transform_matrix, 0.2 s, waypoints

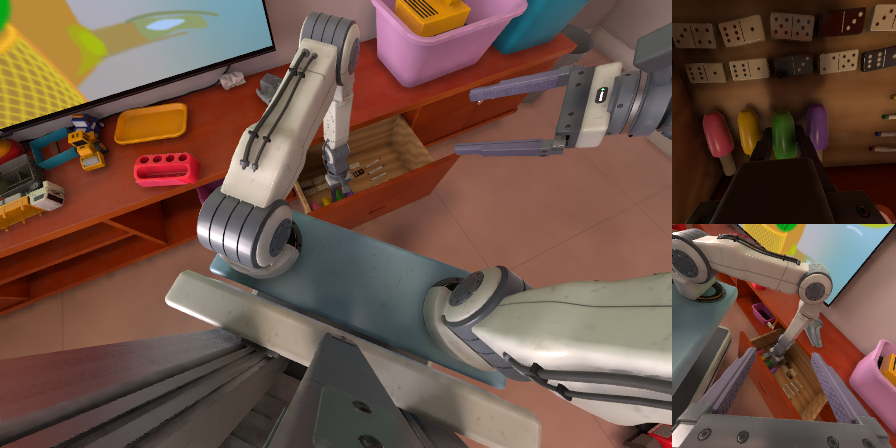R 539 -80 556, 13 82 -56, 96 4 28, 80. L 609 152 31, -10 -10 -99, 72 -70 0, 31. Camera 213 20 818, 34 13 -93, 35 -94 0
right matrix: -0.247 0.960 0.129 0.539 0.569 0.036 0.821 -0.080 0.784 0.277 -0.555 0.556; gripper: 0.080
left matrix: 0.690 0.717 -0.098 0.609 0.710 -0.697 -0.100 0.152 -0.140 -0.001 -0.990 0.031; gripper: 0.031

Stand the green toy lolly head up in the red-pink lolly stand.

right matrix: -0.248 0.960 0.129 0.539 0.569 0.036 0.821 -0.080 0.784 0.277 -0.555 0.556
left matrix: 0.749 0.662 -0.040 0.616 0.645 -0.741 -0.186 0.156 -0.153 0.113 -0.982 0.138; gripper: 0.020
